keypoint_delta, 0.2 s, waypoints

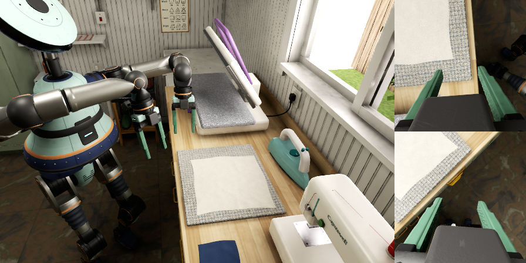R -131 545 658, 20 96 -19, -65 -2 -76, 60. L -46 601 852, 2 97 -23, -99 -1 -13, 60. Camera 1662, 1 58 81, 100 -1 0

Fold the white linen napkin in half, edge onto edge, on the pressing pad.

R523530495518489473524489487 L509511487506500501492500499
